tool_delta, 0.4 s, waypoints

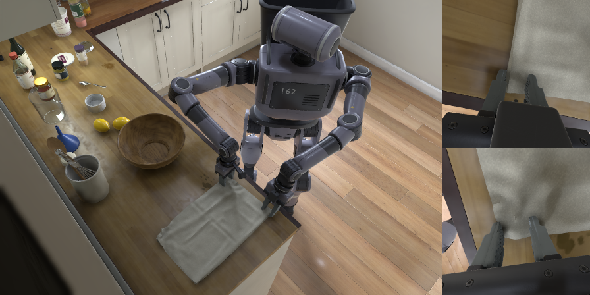R 50 1178 776, 0 100 0, -67 0 -74, 38. L 210 1172 635, -27 93 -24, -72 -3 70, 30. Camera 1193, 2 78 62, 100 -2 0

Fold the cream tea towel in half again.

R500500507500500500500 L499500504
